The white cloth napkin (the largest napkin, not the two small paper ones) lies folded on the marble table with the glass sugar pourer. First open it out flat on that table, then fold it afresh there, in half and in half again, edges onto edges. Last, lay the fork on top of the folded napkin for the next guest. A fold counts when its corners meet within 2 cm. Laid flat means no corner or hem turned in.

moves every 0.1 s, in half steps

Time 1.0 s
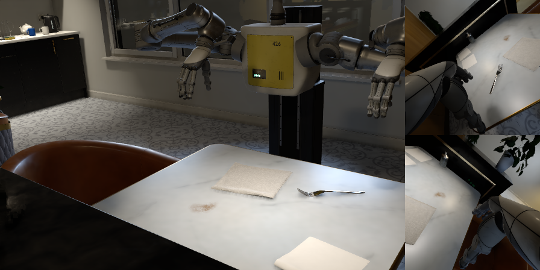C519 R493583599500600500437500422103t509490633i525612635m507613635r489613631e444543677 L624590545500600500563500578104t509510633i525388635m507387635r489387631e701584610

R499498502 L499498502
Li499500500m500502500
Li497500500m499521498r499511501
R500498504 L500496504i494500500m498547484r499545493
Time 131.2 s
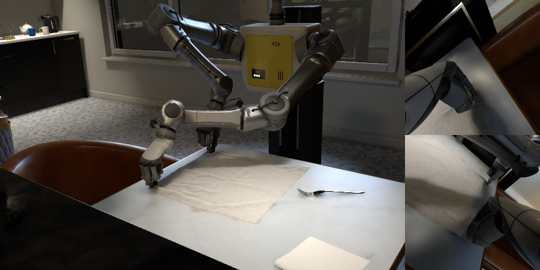C519 R500646621500600499443500418000t518545631i519557632m507547573r489544565e463529659 L452645554500600500557500582000t517458632i518443633m507453573r489456565e554603593

R501496503t499499500i500501500r500500499 Lt500496499i501503499m500500497
R501490503t498492502i499508502m500500502r500499503 Lt501488496i502511496m500499498r500499498
R502482501t497483503i498517503m499501505r500499506 Lt501484494i502515494m500499498
R502474501t497482503i498518503m500500505r500499506 Lt501484494m500499498r500499498
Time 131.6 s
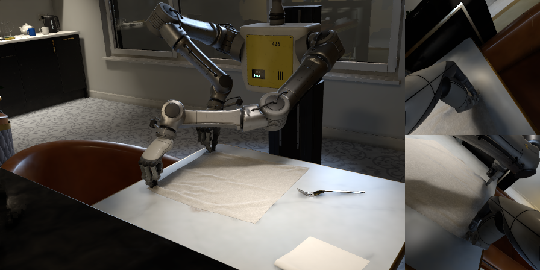C519 R500644621500600499443500418004t516536633i518565634m507547574r489543567e463527660 L452645554500600500557500582000t517458632i518444633m507452570r489455562e554603593

R502472501t498488501r500500505 Lt501483494r500499499
R502476501m500500502 Lt501483493i503515493m500500499r500499499
R502486501m499500502r500501501 L503500503t501483493
Rm499500502 L503498503t501483493i503516493
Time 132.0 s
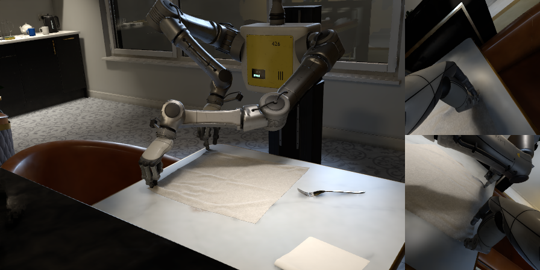C519 R500639621500600499443500418021t514524634i516577636m507547578r489543572e463523662 L452645554500600500557500582000t517457632i519444633m507451568r489454561e554603593

Rm500500502 L503494503t501483494
Rm500500502 L506488507t501483494
R501498503 L508484512t502482493
L513486516t501484494
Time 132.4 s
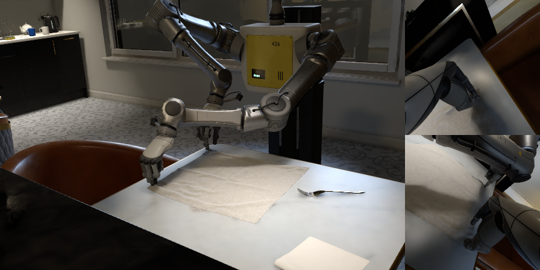C519 R500639621500600499443500418022t514524634i517577636m507547580r489544571e463523662 L453644555500600500557500582000t518455632i519446633m507452568r489454561e555603593

L513490516t501484493i502515493
L511492515t501484493
Lt499503502i495496502m499501512r500503511
Lt499502503i490496503
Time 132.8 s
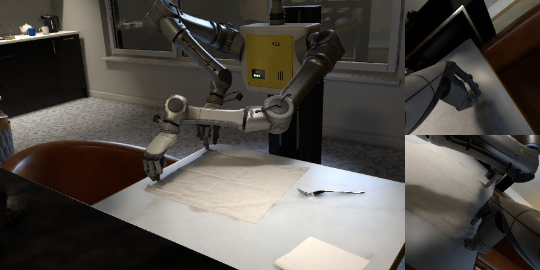C519 R500639621500600499443500418022t514524634i517578636m507547580r489544571e463523662 L455642558499600500557501582000t518455632i526446634m507453571r489455563e557605592

Lt500501502
L503498503t500498500i498503499
Lt501488496i502513495m501500499r500500498
Lt502481493i503519492m501500496r500500497
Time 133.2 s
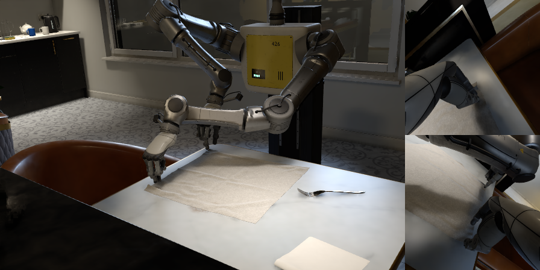C519 R500639621500600499443500418022t514524634i517578636m507547580r489544571e463523662 L455642558500600500557500582000t517456635i518444635m506453580r489457571e558605592

Lt501490497i502509497r500500497
Lt501497499i499504499m500500497r500500497
Lt500501499i495500499m500500499r500500499
R500498500 L500496500t498511500i498491501m500500502r500500501
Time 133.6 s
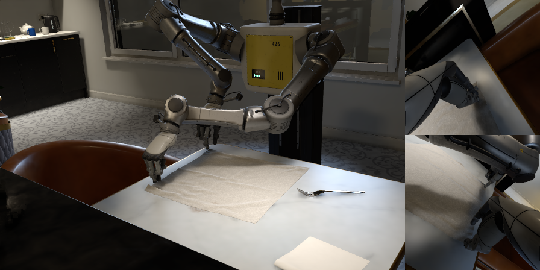C519 R500639621500600499443500418022t514524634i517578636m507547580r489544571e463523662 L455642558500600500557500582000t517457634i520444636m507453576r489457567e558605592

R496498499 L499494497t497519500i498479501m500500504r500500504
R495498496 L499492497t497518499i497476500m500500504
R495500496 L499492497
R495500496 L499490497t499505500
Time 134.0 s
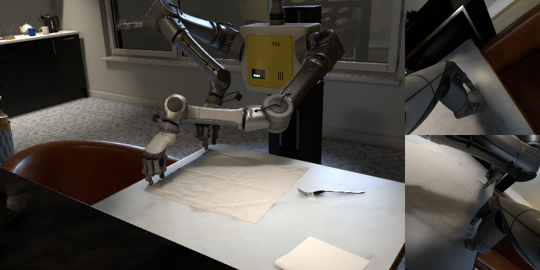C519 R499639620500600500443500418022t514524634i517578636m507547580r489544571e462523662 L455641557500600500557500582022t514476634i517423636m507453580r489457571e557604592

R493498497 L497490497t500501500
R493498497 L497490497i500501500
R495498496 L497492497t500499500i500501500
R495498496499500502500 L499492497
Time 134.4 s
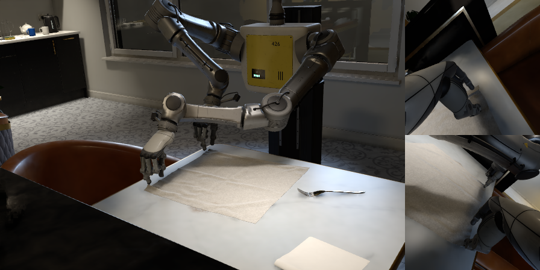C519 R498639619500600499443500418022t514524634i517578636m507547580r489544571e462523663 L454640556500600500557500582024t514477634i517422636m507453580r489457571e556603592

R497498497 L499494497
R498498499 L501494498
R500500500
hold
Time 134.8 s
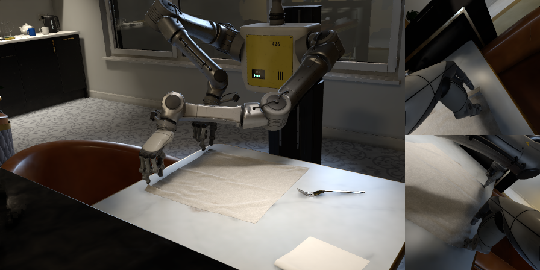C519 R497639619500600499443499418022t514524634i517578636m507547580r489544571e462523663 L453639556500600500557500582023t514477634i517422636m507453580r489457571e555602592

L502498501
hold
Ri500498500 Li500501500
R499498497t500502500i500497499 L503500503
R496500494t500507499i500492498m500500499r500500499 L502502505t500495499i500506499m500500499
R493506491t500501500i499499500m500501500r500499500 L503508508t500499500i499502500m499500500
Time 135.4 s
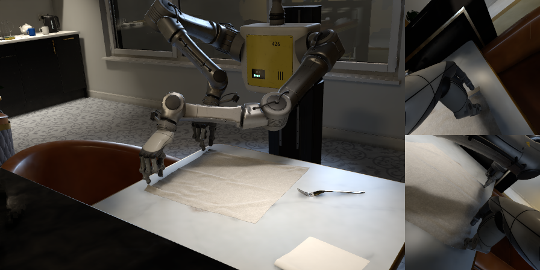C519 R496639618500600499443499418018t515526634i517574635m507547580r489544571e461523663 L453640556500600500557500582021t514476634i517424635m507453580r489457571e555602592

R492510488t500503500i500497500r500500499 L503514510t500497500i500504500
R496514494t500498501i500503501m500500501r500500501 L503516508t500502500i500499500m500500501
R504516506 L501514503t500500501
R508516512 L499512497
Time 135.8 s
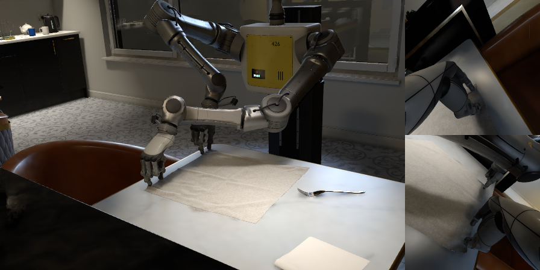C519 R495643617500600499443499418018t515527634i517575636m507547580r489543572e461525662 L453643557500600500557500582020t514475634i517425635m507453580r489457571e556604593

R508514512 L499512497t500499500
R505512508 L501508498
R505510504 L502506501
L502504501
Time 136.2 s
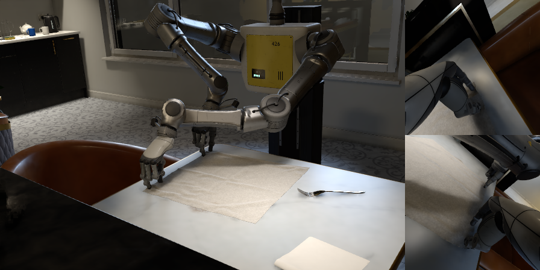C519 R496645618500600499443499418018t515527634i517575636m507547580r489543572e461528661 L453645556500600500557500582019t514474634i517425635m507453580r489457571e555604594

Rt500499500
hold
Rt500498500
Rt500499500i500499500
R498504499t501504500i500495500 L503504503t501497500i500503500
R497504497 L506504507t501496500
